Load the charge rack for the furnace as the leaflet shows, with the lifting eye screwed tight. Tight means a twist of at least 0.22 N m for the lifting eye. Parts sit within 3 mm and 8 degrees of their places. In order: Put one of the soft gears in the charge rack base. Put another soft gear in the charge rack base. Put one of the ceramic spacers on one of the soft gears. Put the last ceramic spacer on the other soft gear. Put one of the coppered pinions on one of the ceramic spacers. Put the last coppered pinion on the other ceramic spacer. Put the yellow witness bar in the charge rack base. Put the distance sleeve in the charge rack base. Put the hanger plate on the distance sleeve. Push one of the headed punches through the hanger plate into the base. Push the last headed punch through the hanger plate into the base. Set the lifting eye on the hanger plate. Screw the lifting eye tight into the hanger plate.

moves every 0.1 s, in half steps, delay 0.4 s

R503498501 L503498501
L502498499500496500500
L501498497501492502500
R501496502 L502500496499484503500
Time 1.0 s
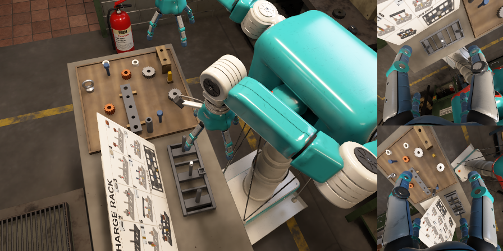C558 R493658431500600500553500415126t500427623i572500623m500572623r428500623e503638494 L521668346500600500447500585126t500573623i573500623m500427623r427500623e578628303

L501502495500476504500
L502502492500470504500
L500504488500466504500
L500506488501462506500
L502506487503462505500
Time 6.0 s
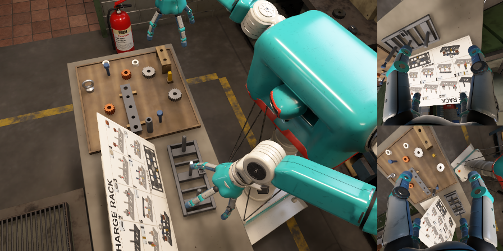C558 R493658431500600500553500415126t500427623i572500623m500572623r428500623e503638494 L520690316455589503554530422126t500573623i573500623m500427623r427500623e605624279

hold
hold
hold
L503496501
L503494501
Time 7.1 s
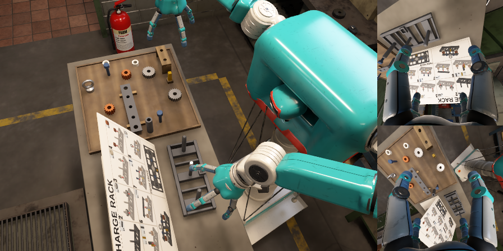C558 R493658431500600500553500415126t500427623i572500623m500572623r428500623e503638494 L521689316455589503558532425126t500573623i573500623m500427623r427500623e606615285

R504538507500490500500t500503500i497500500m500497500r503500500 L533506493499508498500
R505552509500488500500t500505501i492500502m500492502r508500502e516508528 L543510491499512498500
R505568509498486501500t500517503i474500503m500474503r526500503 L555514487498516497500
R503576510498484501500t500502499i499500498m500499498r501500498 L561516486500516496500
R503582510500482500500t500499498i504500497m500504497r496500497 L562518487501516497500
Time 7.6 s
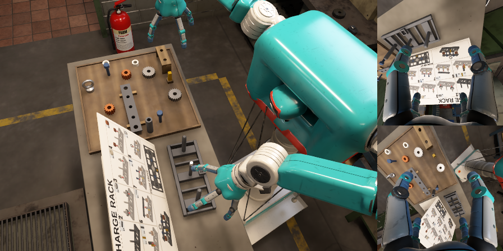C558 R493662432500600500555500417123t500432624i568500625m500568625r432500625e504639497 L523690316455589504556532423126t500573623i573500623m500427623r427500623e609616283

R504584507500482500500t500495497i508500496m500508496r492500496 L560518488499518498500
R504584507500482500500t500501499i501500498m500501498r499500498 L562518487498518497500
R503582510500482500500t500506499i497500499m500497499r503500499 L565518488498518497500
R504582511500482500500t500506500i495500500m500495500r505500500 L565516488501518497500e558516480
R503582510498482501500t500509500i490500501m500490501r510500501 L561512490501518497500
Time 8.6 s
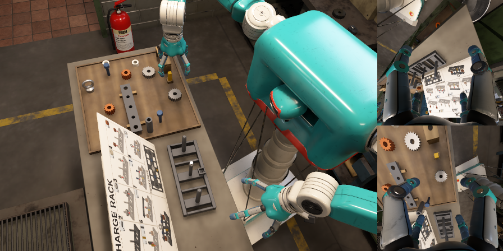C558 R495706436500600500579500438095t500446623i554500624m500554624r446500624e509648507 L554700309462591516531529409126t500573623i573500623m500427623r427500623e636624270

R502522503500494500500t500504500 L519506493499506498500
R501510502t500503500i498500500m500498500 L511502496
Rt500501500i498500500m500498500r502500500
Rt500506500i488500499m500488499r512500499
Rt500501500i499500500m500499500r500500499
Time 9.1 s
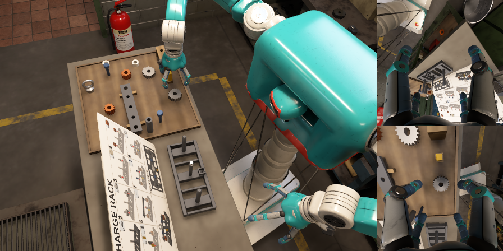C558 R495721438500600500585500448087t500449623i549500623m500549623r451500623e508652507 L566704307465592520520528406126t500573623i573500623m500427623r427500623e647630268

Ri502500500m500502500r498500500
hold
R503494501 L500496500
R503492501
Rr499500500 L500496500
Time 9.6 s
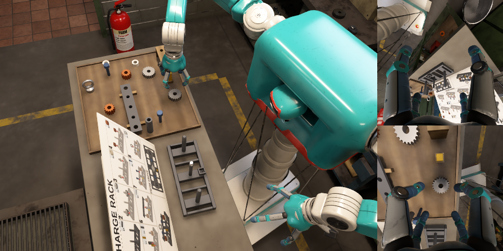C558 R495722438500600500586500448076t500453623i543500623m500543623r457500623e508652507 L567705307466592520519528406126t500573623i573500623m500427623r427500623e647630268

R500496500
hold
hold
R501504502t500503500i496500500m500496500r504500500
R503514501t500507499i490500499m500490499r510500499
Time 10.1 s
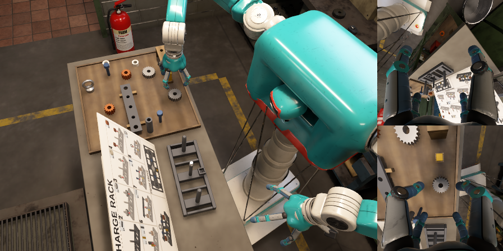C558 R495721438500600500586500448082t500452623i547500623m500547623r453500623e508652507 L567704306466592520520528406126t500573623i573500623m500427623r427500623e647630268

R503526501t500503500i496500500m500496500r504500500
R503536498t500509499i488500498m500488498r512500498
R505544497t500499500i503500500m500503500r497500500
R506548499
R504548500498500501500r494500501
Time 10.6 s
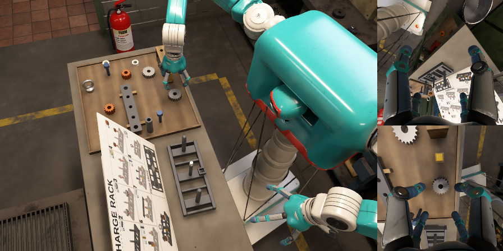C558 R495724438500600500586500448072t500456623i542500623m500542623r458500623e508653507 L567704306466592520520528406126t500573623i573500623m500427623r427500623e647630268

R502548499e490520490
R501544497
R501536497
R501526502
R502514503
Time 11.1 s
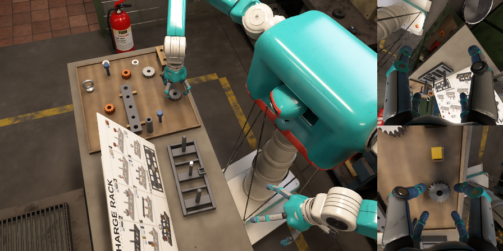C558 R496737437500600500586500448073t500456623i543500623m500543623r457500623e505659506 L567704306466592520520528406126t500573623i573500623m500427623r427500623e647630268

R501504502
hold
hold
hold
R500500504t500502500i496500500m500496500r504500500
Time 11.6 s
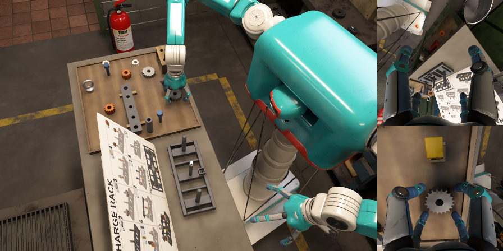C558 R496745437500600499586500448074t500456623i544500623m500544623r456500623e503663504 L567704306466592520520528406126t500573623i573500623m500427623r427500623e647630268

R497502506t500508500i489500499m500489499r511500499
Rt500505500i495500500m500495500r505500500
Rt500505500i496500500m500496500r505500500
Rt500504501i496500501m500496501r504500501
Rt500504500r505500500
Rt500505500i496500500m500496500r505500500
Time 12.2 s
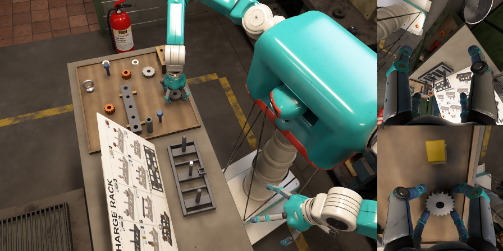C558 R495746438500600500586500448064t500460623i538500622m500538622r462500623e503663504 L567704306466592520520528406126t500573623i573500623m500427623r427500623e647630268

Rt500505500i495500500m500495500r505500500
Rt500505500i495500500m500495500r501500500
R501498502t500505500i498500500m500500499
Rt500506498i492500497m500491497r510500497
Rt500514495i479500492m500478492r523500492
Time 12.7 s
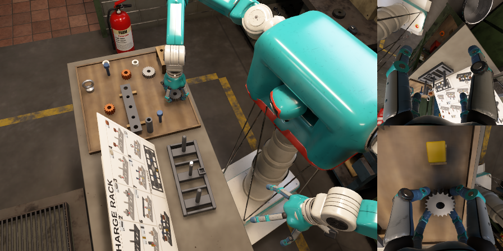C558 R496746438500600499586500448054t500467623i533500623m500534623r467500623e503663504 L567704306466592520520528406126t500573623i573500623m500427623r427500623e647630268

Rt500521490i469500485m500467485r533500484
Rt500522490i469500485m500466484r533500483
R502496499
Rt500520491
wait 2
R502484499
R502468499
R502448499
R505432497
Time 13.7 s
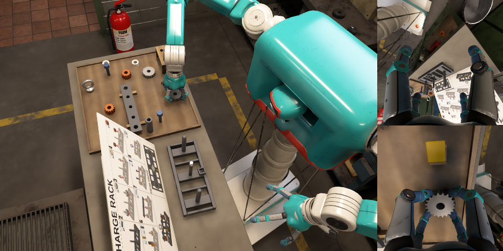C558 R496746438500600499586500448047t500471622i529500622m500532623r469500623e503663504 L566704306466592520520528406126t500573623i573500623m500427623r427500623e647630268

R507420484
R508416470i470501485m499467484r533501484
R512422454502500499500i470501485m499467484r533501484
R518432439i470501485m499467484r533501484
R522446430i470502485m499467484r533502484e457500437
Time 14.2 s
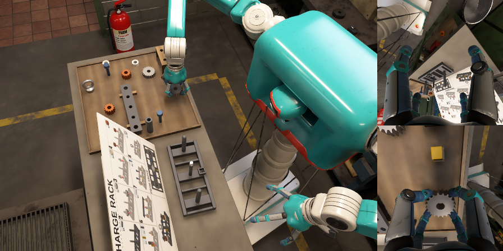C558 R496735437500600499586500448047t500471622i529500622m500532623r469500623e505659505 L566704306466592520520528406126t500573623i573500623m500427623r427500623e647630268

R525456423i470502485m499467484r533502484
R526460418i470502486m499467484r533502484
R527464415i470502486m499467484r533502484
R527466415i470502485m499467484r533502483
R530470416i470502485m499467484r533502483
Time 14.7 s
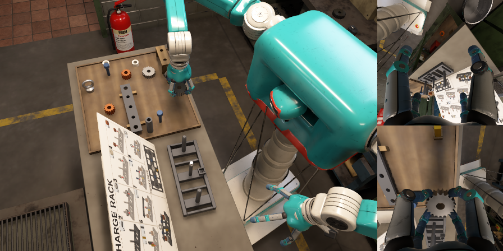C558 R501717420500600500586500448047t500472622i529500622m500532623r469500623e496656492 L566704306466592520520528406126t500573623i573500623m500427623r427500623e647630268

R527474415i471502486m499467484r533502484e481494403
R523476413i471502485m499467484r533502484
R521476412i471502486m498467484r533502484
R521476412i471503486m498467484r533503484
R518480416i471503486m498467484r533503484
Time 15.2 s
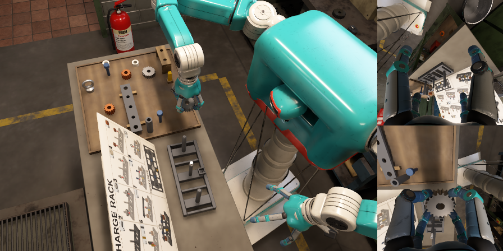C558 R508710397500600501586500448047t500472622i529500622m500532623r469500623e487657466 L566704306466592520520528406126t500573623i573500623m500427623r427500623e647630268

R515488415i471503486m498467484r533503484
R512492412i471503486m498467484r533503484
R511494411i471503486m498467484r533503484
R509494412i471503486m498466484r533503484
R511494411i471503486m498466484r533503484
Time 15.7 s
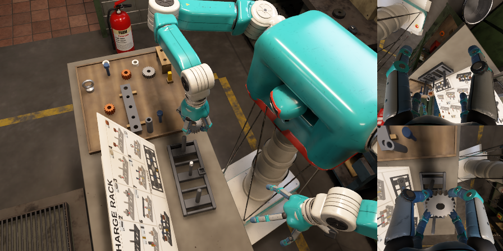C558 R512706376500600501586500448047t500472622i529500622m500532623r469500623e487656446 L566704306466592520520528406126t500573623i573500623m500427623r427500623e647630268

R512494412i471503486m498466484r533503484
R514494413i471503486m498466484r533503484
R515496415i471503486m498466484r533503484
R515500418i471504486m498466484r533503484
R510516434i471504486m498466484r533504484
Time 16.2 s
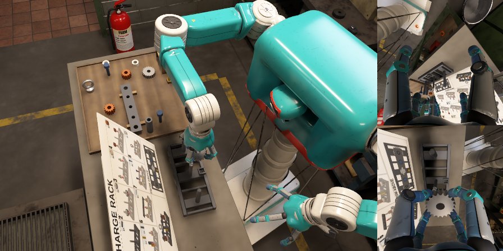C558 R515705349500600501586500448047t500472622i529500622m500532623r469500623e495656418 L566704306466592520520528406126t500573623i573500623m500427623r427500623e647630268

R504530456t500519492i471504486m498466484r532504484
R500530479i471504486m498466484r532504484
R500522493i471504486m497466484r533504484
Ri471504486m497466484r533504484
R503500501i471504486m497466484r533504484
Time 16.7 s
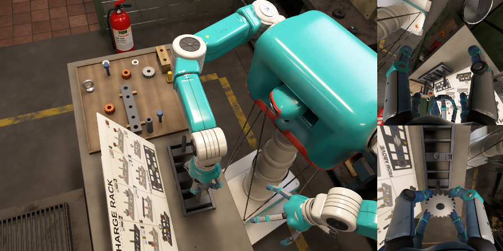C558 R518710330500600501586500448047t500472622i529500622m500532623r469500623e507658401 L567704306466592520520528406126t500573623i573500623m500427623r427500623e647630268

Ri472504486m497466484r533504484
Ri472504486m497466483r533504484
Ri472504486m497466483r533504484
R497496502i472504486m497466484r533504484
R495500503i472504486m497466484r533504484
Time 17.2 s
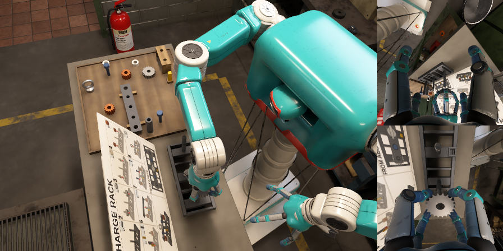C558 R517713328500600500586500448047t500472622i529500622m500532623r469500623e508660400 L566704306466592520520528406126t500573623i573500623m500427623r427500623e647630268

R495504503i472504487m497466484r533504484
R499506503i472504486m497466483r533504484
R499506503i472504486m497466483r533504484
R499506503i472504487m497466484r533504484
R501506502i472505487m497466484r533504484
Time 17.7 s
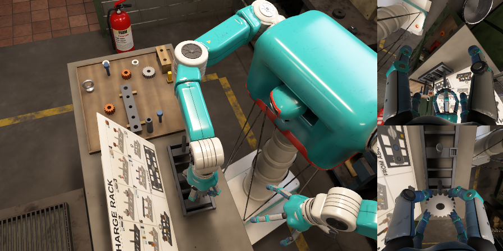C558 R516714329500600500586500448047t500472622i529500622m500532623r469500623e507661401 L566704306466592520520528406126t500573623i573500623m500427623r427500623e647630268

R503506501i472505487m497466484r533504484
R503506501t500518493i472505487m497466484r533505484
R501506502i472505487m497466484r533505484
R501506502i472505487m497466484r533505484
R500506500i472505487m497466484r533505484
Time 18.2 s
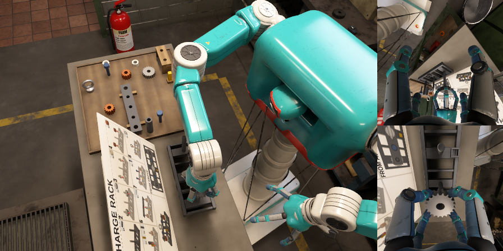C558 R516717329500600500586500448047t500472622i529500622m500532623r469500623e507663401 L566704306466592520520528406126t500573623i573500623m500427623r427500623e647630268

R500506500i472505487m497466484r533505484
R498506501i472505487m497467484r533505483
R498508501i472505487m496467484r533505483
R498508501i472505487m496467484r533505483
R499508498i473505487m496467484r533505483
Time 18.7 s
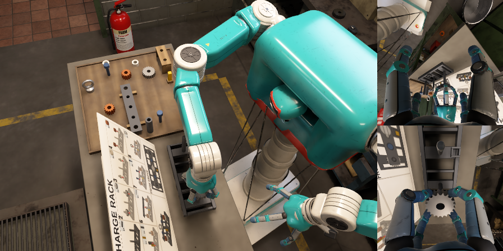C558 R516720329500600500586500448047t500472622i529500622m500532623r469500623e507664401 L567704306466592520520528406126t500573623i573500623m500427623r427500623e647630268

R499508498i473505487m496467484r534505483
R499508498i473505487m496467484r534505483
R499508498i473505487m496467484r534505483
R500508500i473505487m496467484r534505483
R500506500i473506487m496467484r534505483
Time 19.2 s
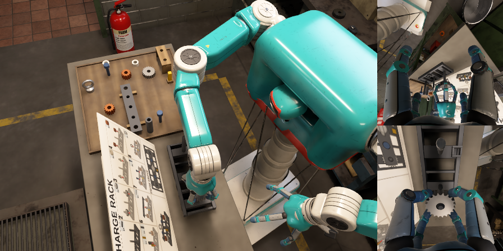C558 R516723329500600500586500449047t500472622i529500622m500532623r469500623e507666401 L567704306466592520520528406126t500573623i573500623m500427623r427500623e647630268

R500506500i473506488m496466484r533505484
R500506500t500517493i473506487m496467484r533505483
R502508499i473506487m496467484r533505483
R502508499i473506488m496466484r533506484
R502506499i473506487m496466483r533506483
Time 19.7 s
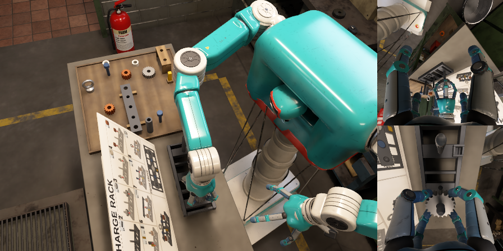C558 R516726329500600500586500449047t500472622i529500622m500532623r469500623e507667401 L566704306466592520520528406126t500573623i573500623m500427623r427500623e647630268

R502506499i473506487m496466483r533506483
R502506499i473506487m496466483r533506483
R502508499i473506488m496466484r533506484
R502508499i473506488m496467484r533506484
R501508497i473506488m496466484r533506483
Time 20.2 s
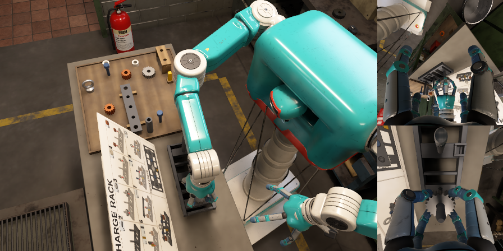C558 R516730329500600500586500448047t500472622i529500622m500532623r469500623e508669400 L566704306466592520520528406126t500573623i573500623m500427623r427500623e647630268

R501506497i473506487m496466483r533506483
R501506497i473506487m496466483r535506481
R499508498i473506487m496467484r534506482
R499508498i473506487m496467484r533506483
R499508498i473506487m496467484r533506483
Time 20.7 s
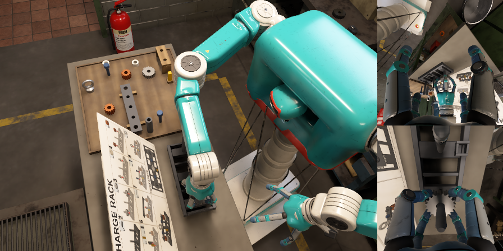C558 R516733329500600500586500448047t500472622i529500622m500532623r470500623e508671400 L567704306466592520520528406126t500573623i573500623m500427623r427500623e647630268

R499508498i473507487m496467484r533506483
R499508498i473507488m496467484r533506483
R499506498i473507487m496467484r534506482
R499504498i473507487m496467484r534506482
R499504498i473507488m496467484r533506483
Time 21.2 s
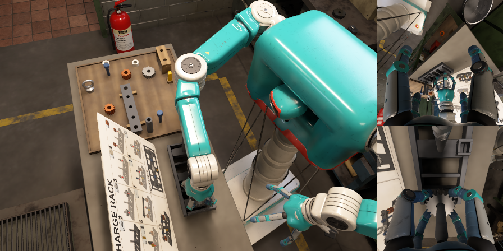C558 R516736329500600500586500448047t500472622i529500622m500532623r470500623e508673400 L567704306466592520520528406126t500573623i573500623m500427623r427500623e647630268

Ri473507488m496467484r533506483
Rt499516494i473507488m496467484r533506483
Ri473507487m496467484r534506482
Ri473507487m496467484r534507482
R499498498t500510497i483503494m498479493r522502492
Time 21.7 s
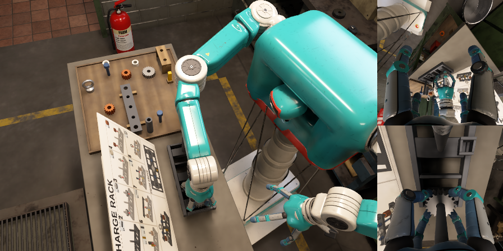C558 R516738329500600500586500449047t500472622i529500622m500532623r470500622e508674400 L567704306466592520520528406126t500573623i573500623m500427623r427500623e647630268

R500498500t500502499i497501499m499496499r504501499
R501498502t500499500i501500500m500501500r499500500
Rt500498500i502500500m500502500r498500500
Rt500497500i503500500m500503500r497500500
Rt500493500i506500500m500505500r495500500
Rt500488500i511500500m500509500r490500500
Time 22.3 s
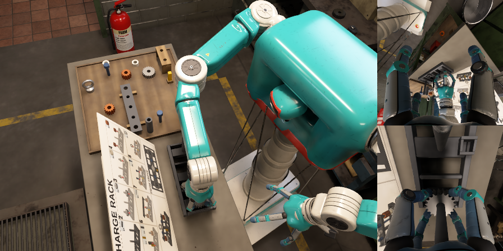C558 R516739329500600500586500448050t500470623i531500623m500534623r468500623e508674400 L566704306466592520520528406126t500573623i573500623m500427623r427500623e647630268

Rr491500500
Rm500505500
hold
R503492501i502500500r498500500
R500478500
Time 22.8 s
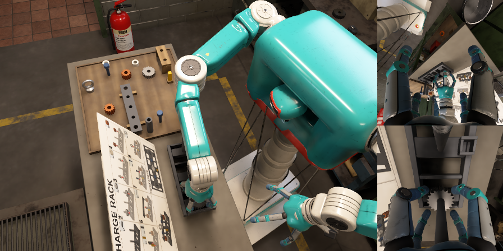C558 R516739329500600500586500448069t500459623i540500623m500542623r460500623e508674400 L566704306466592520520528406126t500573623i573500623m500427623r427500623e647630268

R500460500
R498440501
R497422502
R499406505
R496402514
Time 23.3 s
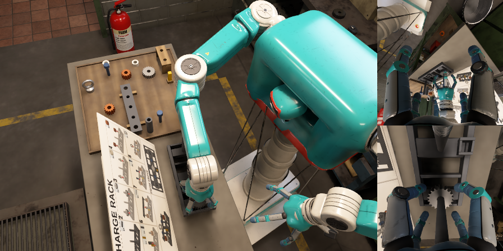C558 R516736329500600500586500448073t500457623i543500623m500543623r457500623e508673400 L566704306466592520520528406126t500573623i573500623m500427623r427500623e647630268

R494410534
R488434555
R483468582
R481492594500500500500
R478498598
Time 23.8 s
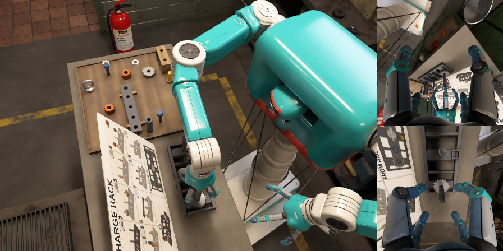C558 R515714331500600500586500448073t500457623i543500623m500543623r456500623e506662402 L567704306466592520520528406126t500573623i573500623m500427623r427500623e647630268

R479498595
R483496598
R485496601
R482500601
R480502597
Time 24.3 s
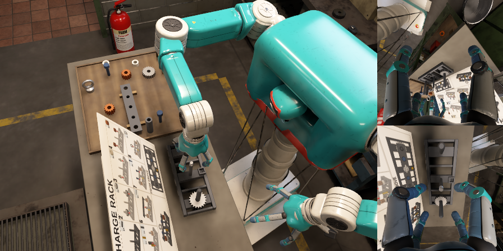C558 R510709353500600499586500448073t500457623i543500623m500543623r456500623e494657421 L566704306466592520519528406126t500573623i573500623m500427623r427500623e647630268

R479502600
R480502604
R476500602
R471498598
R472498595
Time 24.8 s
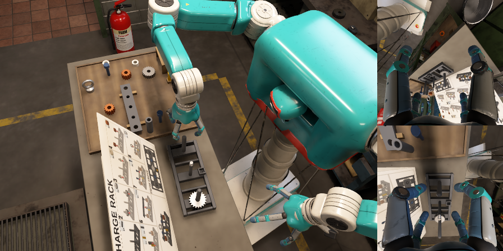C558 R504710382500600499586500448073t500457623i543500623m500543623r456500623e486657453 L566704306466592521520528406126t500573623i573500623m500427623r427500623e647630268

R472498595
R471498593
R465498592
R456498592
R449498592
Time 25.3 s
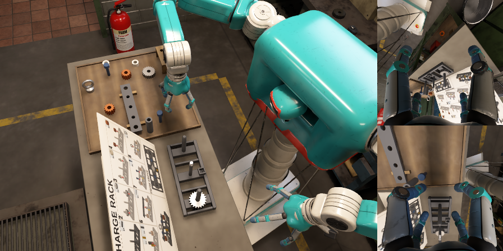C558 R496710409500600499586500448073t500457623i543500623m500543623r456500623e492655481 L566704306466592520520528406126t500573623i573500623m500427623r427500623e647630268

R449500592
R453502587
R458502587
R461502588
R462502589
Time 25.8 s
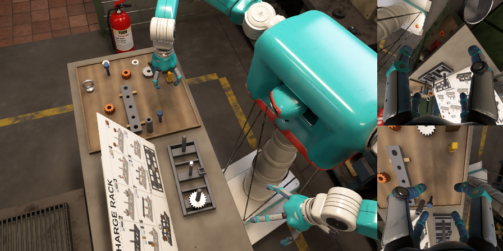C558 R485711433500600500586500449073t500457623i543500623m500543623r456500623e505651503 L567704306466592520520528406126t500573623i573500623m500427623r427500623e647630268

R462508589
R460520586
R466536573
R479548547
R491550524
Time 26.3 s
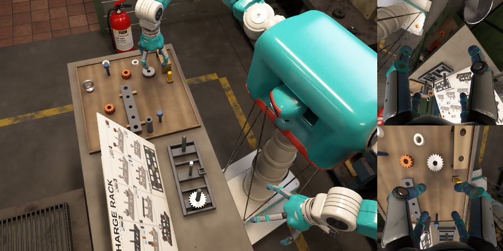C558 R474713457500600500586500448073t500457623i543500623m500543623r456500623e517647514 L567704306466592520520528406126t500573623i573500623m500427623r427500623e647630268

R498540508
R500522500
R500508500
hold
hold
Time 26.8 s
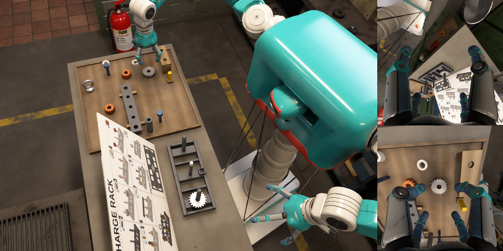C558 R468725468500600500586500449073t500457623i543500623m500543623r456500623e518648515 L567704306466592520520528406126t500573623i573500623m500427623r427500623e647630268

R501502497r501500500
R501510495500498500500t500501500i499500500m500499500
R502520496500496500500
R503528498500494500500r501500500
R502534499500492500500t500505500i493500500m500493500r507500500
